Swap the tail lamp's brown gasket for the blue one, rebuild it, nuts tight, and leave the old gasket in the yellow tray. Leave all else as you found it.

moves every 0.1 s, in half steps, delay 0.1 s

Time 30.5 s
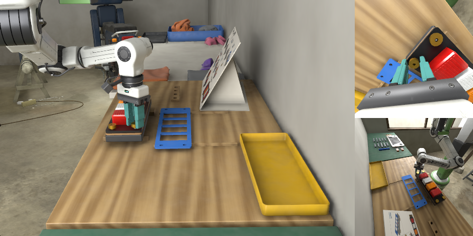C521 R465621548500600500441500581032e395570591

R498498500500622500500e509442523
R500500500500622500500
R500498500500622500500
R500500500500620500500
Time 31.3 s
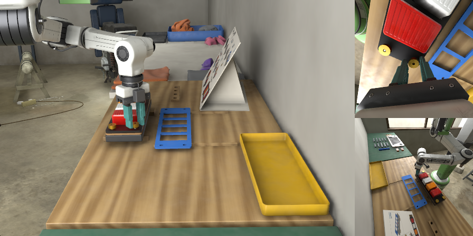C521 R465621548500600500592500540032e400549598

R500498500500622500500
R500498500500622498500
R500500500500622498500
R498500500500622500500
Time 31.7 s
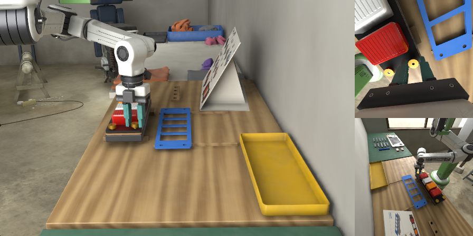C521 R465621548501600500583500445032e403541599

R498498500500622500500
R500498500500620500500e514460503
R500500500500620500500
R500500500500614500468
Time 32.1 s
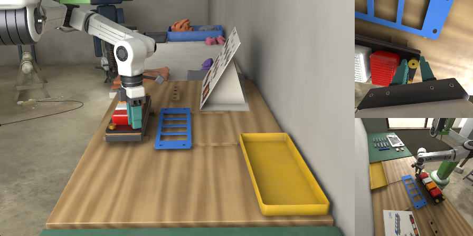C521 R465621548500600500521500402032e406534599

R500498500500572500500
R500498502500528500500
R500500500
hold
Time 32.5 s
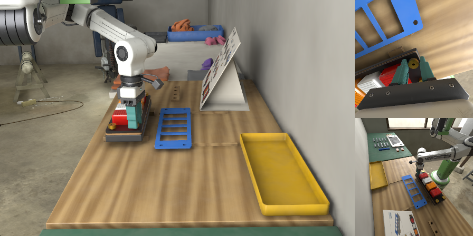C521 R465620548500600500477500403026e407531599

hold
hold
hold
R500500498498450500500
R500500498498400500500
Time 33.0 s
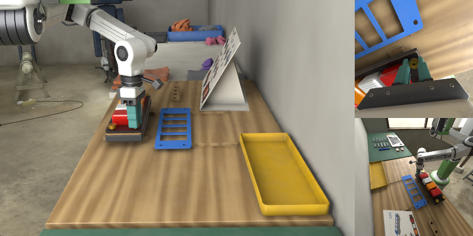C521 R465620548500600500481500402024e407532599

R500500498498380500500
R499500498498378500500e484528500
R499500498498376500500
R500500498498376500500
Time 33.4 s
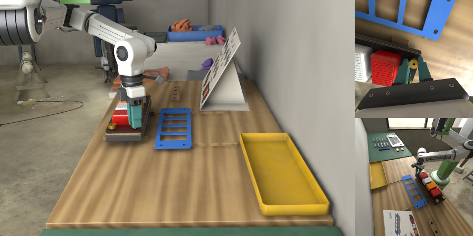C521 R465620548500600500562500421024e404539599

R500500498498376500500
R500500498498376500500
R500500498498376500500
R500500498498376500500e485540494
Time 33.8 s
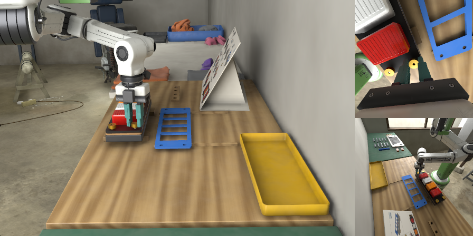C521 R465620548500600501600500499024e401547598

R501500496498378500500
R501500496498378500500
R500500498498376500500
R500500498498376500500
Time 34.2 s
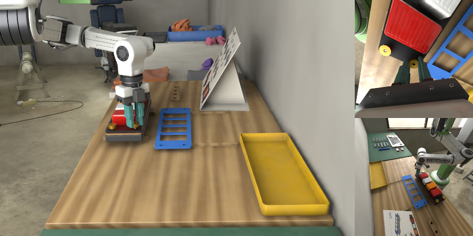C521 R465620548500600501564499577024e398556596

R500502498498378500500e487548485
R500502498498378500500
R502502499498378500500
R502502499498376500500
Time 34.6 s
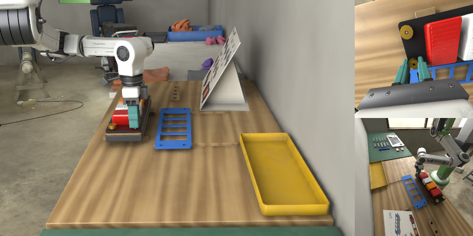C521 R465620548500600501481499598024e396566593

R502502499498376500500e489556477
R500502498498378500500
R500502500498378500500
R500502500500378500500
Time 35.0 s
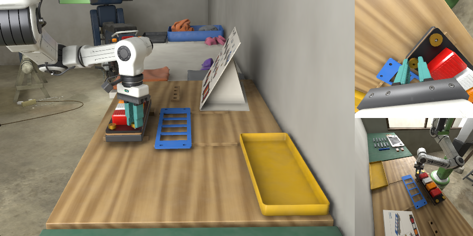C521 R465620548500600500412500547024e394579587

R500502500500378500500e499560463
R500500498500386500500
R500498500500426500500e500526482
R500494500500470500500e501494502
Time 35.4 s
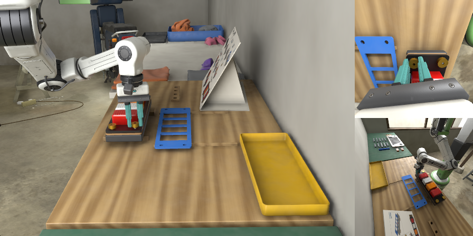C521 R465620548500600500406500466024e394589581

R500494500
hold
hold
R500488500e504488509
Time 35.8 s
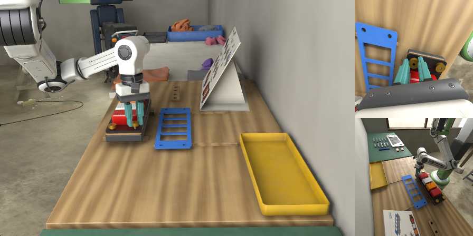C521 R465620548500600500408500461024e394587582

R500476500500506500500e509466523
R500462500500538500500e514440538
R500452498500572500500e517428543
R508448483500590500500e535392553
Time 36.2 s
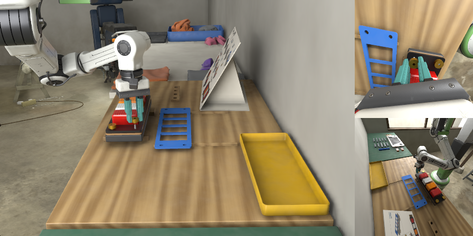C521 R465614548500600500402500478024e397576588

R520452459500598500500e562356558
R532466434500600500500e597376535
R544482412498600500500e618436503
R550492401498600500500e630476481
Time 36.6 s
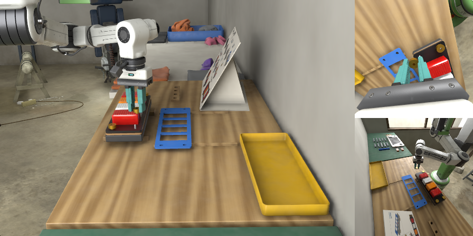C521 R470605538500600500412500548024e415553595

R551496399500600500500e633488468
R551500399500600498500e629488457
R550502401499600498500e622488445
R548512402498600500500e610492442
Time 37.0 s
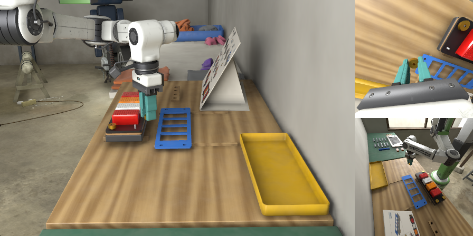C521 R481605517500600500467500594024e443551587

R548522402500598500500e607498431
R546540408500598498500e593508427
R543554416499600498500
R535572430499600498500e554534437
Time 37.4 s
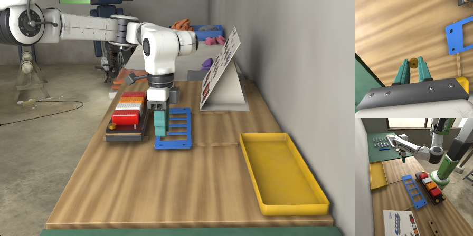C521 R491611497500600500538500592024e463552572

R528586443499598498500e537542447
R517588465499582498500e521534462
R508580485500560498500e507530479
R502556499500534498500e498524491
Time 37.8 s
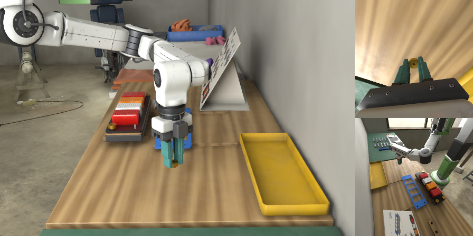C521 R496629486500600500586500550024e469559563

R500534500e497516497
R500514502
hold
hold
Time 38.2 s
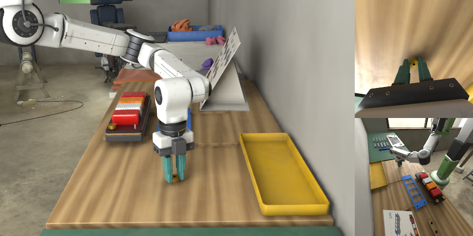C521 R496635486500600500591500541024e469561563

R500504500500500500515
R500504500500500500509
hold
hold
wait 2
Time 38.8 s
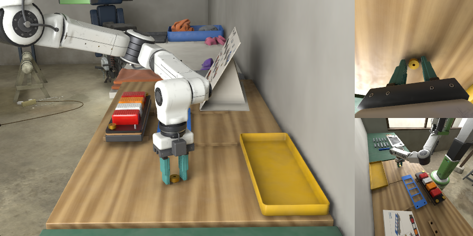C521 R496636486500600500591500541034e469561562

hold
hold
R500488500500508500500
R500462500500532500500
R497436505500552500500
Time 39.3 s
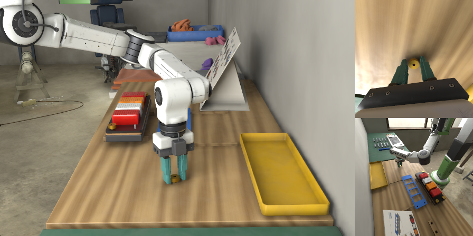C521 R496634486500600500593500537033e469559563

R489414514500560500504
R477406527500562500500
R465412545500562500500e466454547
R453428559500560500500e443484560
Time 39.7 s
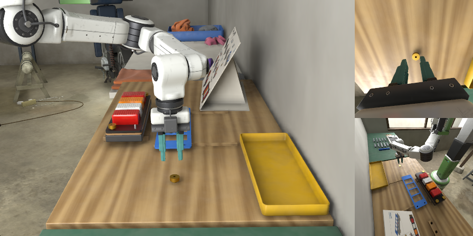C521 R493616490501600500600499493033e466547570

R442448571500560500500e427494565
R436468579500562500497e412498568
R433486585501562502500e399508569
R433496585502562500500e388508566
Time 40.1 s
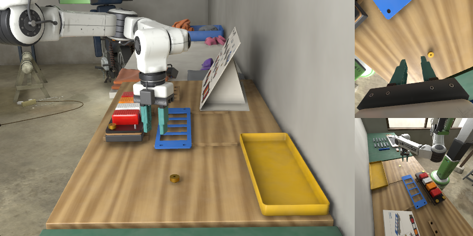C521 R481606506501600500587499451037e448547585

R433502585500562500507e379494560
R433500585500560500500e372476554
R433500585500560500500
R433500585500562500500
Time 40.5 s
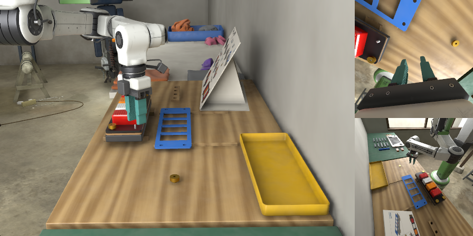C521 R467606524501600500557499418034e420543596

R431502584502562500500
R433506583502562500500
R439518576500562500500
R452530563500562500500
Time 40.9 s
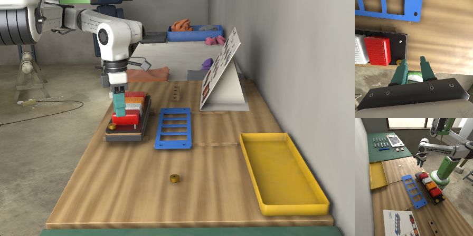C521 R452607542501600500515500401034e390537598

R473540537502562500500
R488538516502552500500
R497520503500530500500
hold
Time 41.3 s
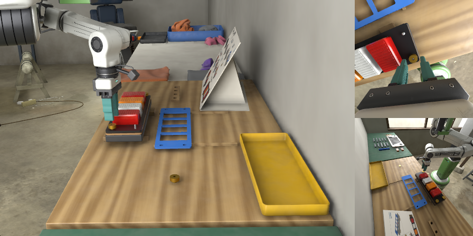C521 R447615548500600500476500403034e383537597

hold
R500516498
R500532500
R500532500500498500500
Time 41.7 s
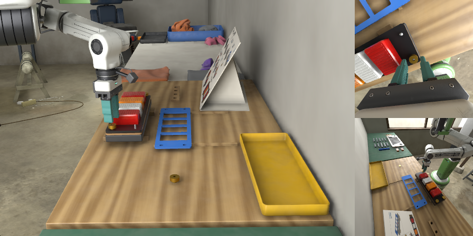C521 R447618548500600500474500403034e383539597

R500522500500498500466
R500512500
hold
hold
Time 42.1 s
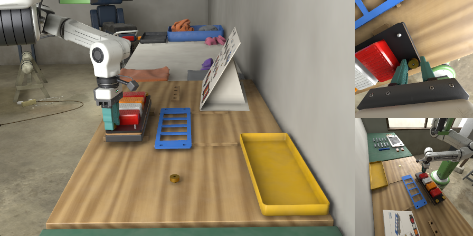C521 R447621548500600500475500403028e384541597

hold
R499500498
R499500498500492500500
R499500498500450500500
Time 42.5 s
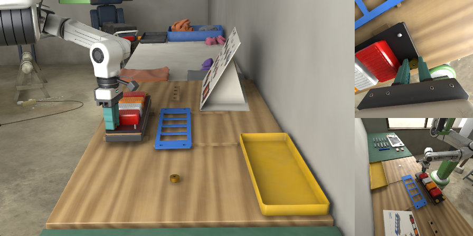C521 R447621549500600500476500403024e384542597

R499500498500406502500
R499500498500382502500
R499500498500378500500
R499500498498376500500
